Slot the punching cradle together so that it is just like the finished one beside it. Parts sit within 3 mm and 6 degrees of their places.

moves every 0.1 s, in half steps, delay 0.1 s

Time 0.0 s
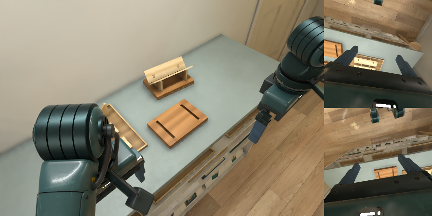C549 R560603321500600500424500435110e626583334 L476603281499600500425500434110e482582214

hold
B504500496
B515501486
B529502472
B541502459
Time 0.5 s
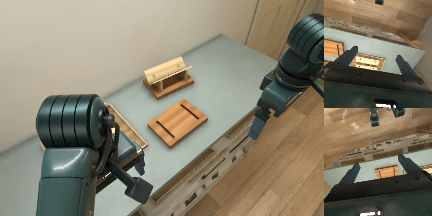C549 R560603325500600500423500437110e626583335 L475602287499600501423500437110e480582218

B551501449
B557501443
B559501441
B558501442
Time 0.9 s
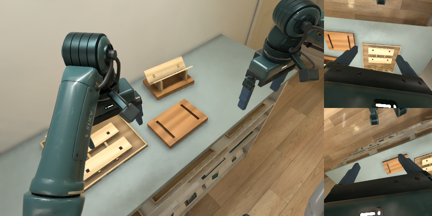C549 R562604347500600500413500450110e628583345 L471603323500600500414500450110e466582251

B553501447
B544501456
B533501467
B519501480
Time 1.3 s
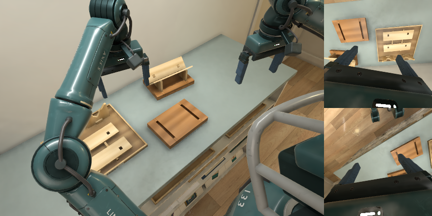C549 R566604367500600500407500464110e632583356 L474603358500600500407500464110e457582289

hold
hold
hold
hold
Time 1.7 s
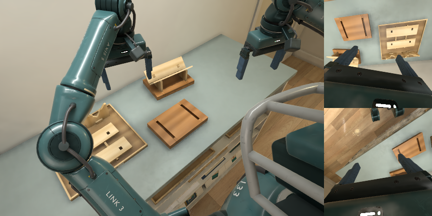C549 R568603369500600500406500466110e634583358 L475603362499600500406500466110e456582297

hold
hold
R499504504500504504460 L496504500500494500460
R497510509500508511460e519502494 L490512505500486500460e498496493
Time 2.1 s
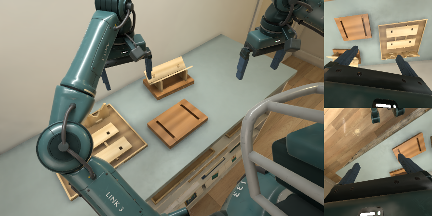C549 R568604369499600500406499466110e634583358 L475603362500600500406500465110e456582297

R496516516497512518460e533504491 L483518506500478500460e500492489
R497520520498514523460e538516495 L478522507500470500460e498492489
R495524524498518527460e542528501 L473528509500466500460e497494490
R493526525500520530460 L471530510500464500460e494502493
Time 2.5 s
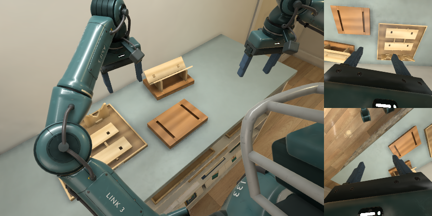C549 R567607373485599500404485476076e640585357 L470607363499600500415500448078e456581295

R493526525500520530460 L471530510500462500460e493508497
R493524525500520530464 L471530510500462500463
R492524527498520529500 L470530512500462500500
R494524528498520529500 L472530513502462501500
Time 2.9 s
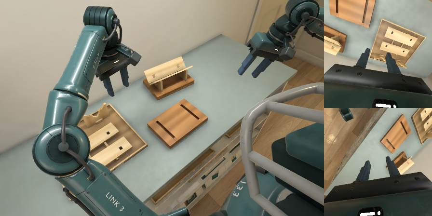C549 R565613379463593503407463491040e649592357 L463614366500600500433500426042e455582295

R494524528500520530500 L472530511502462501500
R494524528500520530500 L473530509500464500500
R496522528500520530500 L471530508500464500500
R496522528498520529500 L471532510500462500500
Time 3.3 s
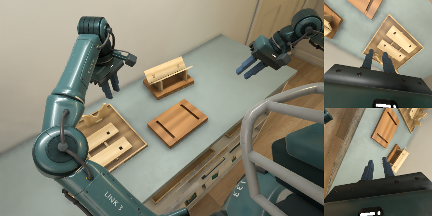C549 R563618385444582510418443505027e658601355 L457621368500600500457500410027e453585295

R495520526498518527500 L471530510500462500500
R495520524499516525500 L472530513500464500500
R497516518499514519500 L472530511500462500500
R500510513500510513500 L472530511500462500500
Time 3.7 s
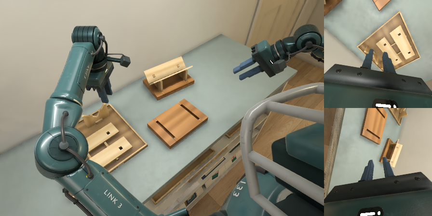C549 R563623391430570517432428516027e665609352 L451628371500600500485499401027e451588297

R498504506500504506500 L471530510500464500500
L471530510500464500500
R500500500 L472528511501464503500
L472528511501462503500
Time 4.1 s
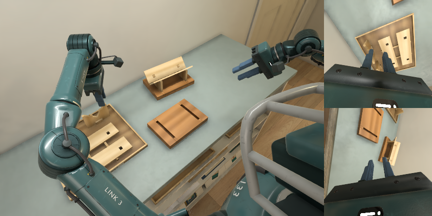C549 R562624392428567519436426518027e667611351 L444634373500600499514499401027e450591298

L472526511500462500500
L471524510500462500500
L471522510500462500500
L471522508500464500500
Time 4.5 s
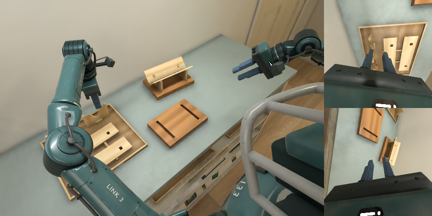C549 R562624392428567519435426518027e667611351 L438640375500600499542500409027e451594301

L476524508500468500500
L480524508500474500500
L487520506502484501500
L493516502502492501500
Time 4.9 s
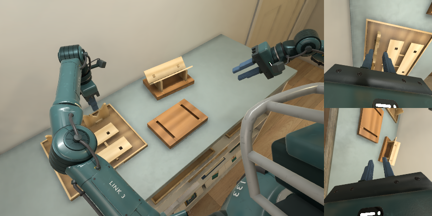C549 R562624392428567519435426518027e667611351 L432645377500600499562499421027e451598304

L496510500500496500500
hold
hold
hold
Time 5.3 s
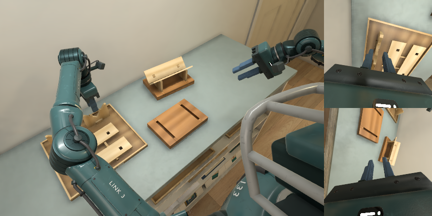C549 R562624392428567519435426518027e667611351 L432647377500600499564500423027e451599304

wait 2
L500514500
L500532500
L500548500
L498556499
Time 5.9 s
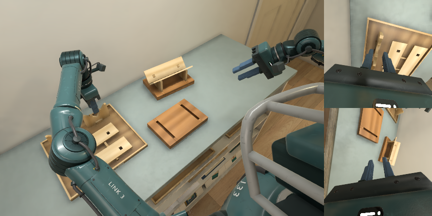C549 R562624392428567519435426518027e667611351 L432650377500600500564500423027e450600304

L498550499
L500538500e497508501
L500522500e501500503
L502512501e499502502
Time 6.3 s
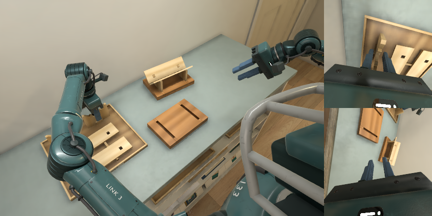C549 R562624392428567519435426518027e667611351 L432661377500600499564499423027e448603303

hold
L500502500
hold
L499500502500498500473
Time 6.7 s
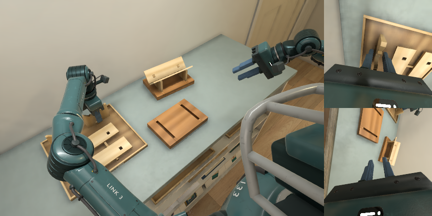C549 R562624392428567519435426518027e667611351 L432663377500600499564500423027e448604303

hold
hold
hold
hold
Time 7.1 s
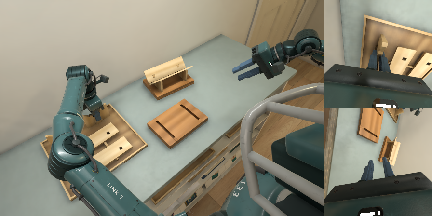C549 R562624392428567519435426518027e667611351 L432663377500600499564500423009e448604304

hold
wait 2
L502488501500502500500
L504474500
L515460501500506500500
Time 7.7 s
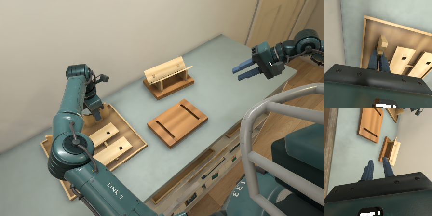C549 R562624392428567519435426518027e667611351 L432661377500600499564500423008e448603304

L529454502500514500500
L548458503498524499500
L563466504499530497500
L571476505500534496500
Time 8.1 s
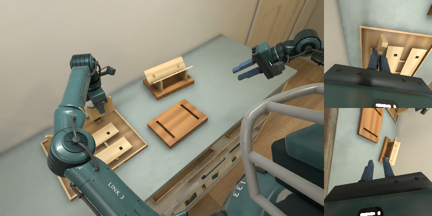C549 R562624392428567519435426518027e667611351 L440652378500600499553499415008e450599304

L574486506499536497500
L578496508499538497500
L579500506501538498500
L575500505501538496500e514488509
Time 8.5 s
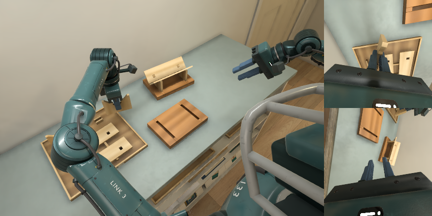C549 R562624392428567519435426518027e667611351 L457649380502600498527498404008e452596305

L576500503500538496500
L578500503499538497500
L580502504499538497500
L577500505499536497500
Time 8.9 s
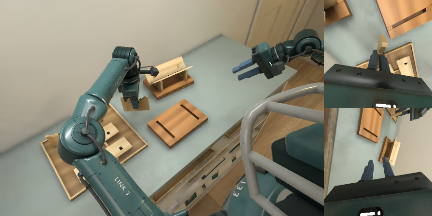C549 R562624392428567519435426518027e667611351 L474649380503600498498498400008e456594307

L577500505500536496500
L575500505501538496500
L577500505501538498500
L576500507499536497500
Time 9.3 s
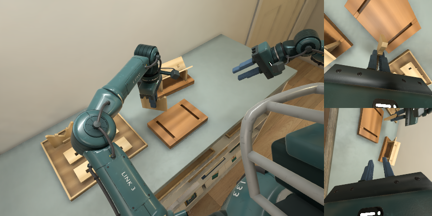C549 R562624392428567519435426518027e667611351 L491649382504600497469498405008e461595312

L576502507500538496500e539498527
L575502505500538496500
L575502505501536498500
L574506506501536498500
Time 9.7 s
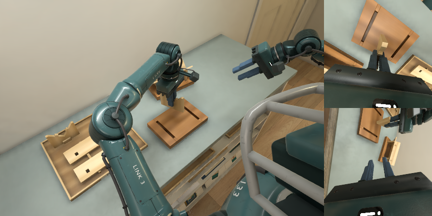C549 R562624392428567519435426518027e667611351 L508650383505600494443498418008e469595318

L570510507501534498500
L554514503501526498500
L540518502501520498500
L521520501501512498500
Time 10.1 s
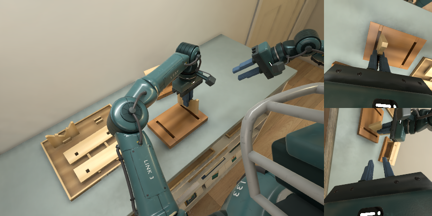C549 R562624392428567519435426518027e667611351 L522652384505600494426499433008e478597323

L508518501
L502512501
L500508500
hold
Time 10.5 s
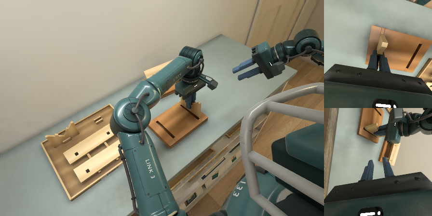C549 R562624392428567519435426518027e667611351 L524656384505600494423500436008e479599325

L498500499
hold
hold
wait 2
L501498498497502501500
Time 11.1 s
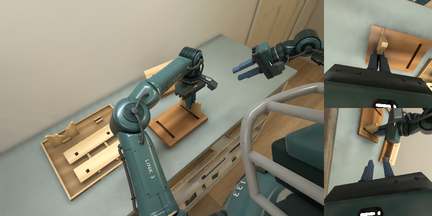C549 R562624392428567519435426518027e667611351 L524656384505600494423500436008e479599325

L501500498
L500504500
L500508500
L500508500
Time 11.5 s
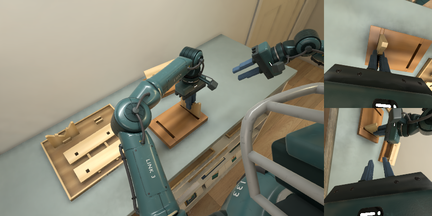C549 R562624392428567519435426518027e667611351 L524656384505600493423499437008e479599325

L497508501502498501500
L497508503
L497508503503500503500
L497508501506502507500
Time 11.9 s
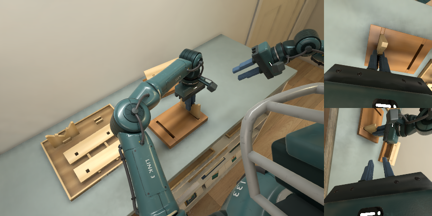C549 R562624392428567519435426518027e667611351 L524658384504600494423499436008e479600325

L501508498508500507500
L501508498507500505500
L501510498505500504500
L501510498
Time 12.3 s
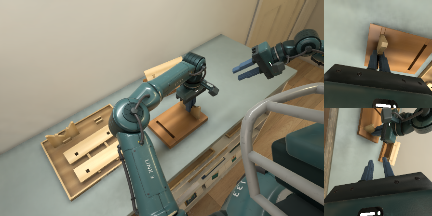C549 R562624392428567519435426518027e667611351 L524660384500600499423499436008e478599325

L500510500
L502508501
hold
hold
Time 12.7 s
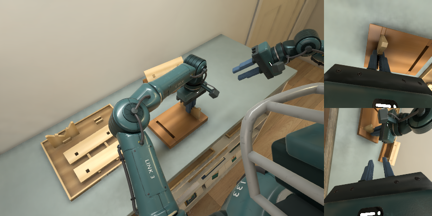C549 R562624392428567519435426518027e667611351 L524662384499600500423499436008e478599325

L500504500500500500519
hold
hold
hold
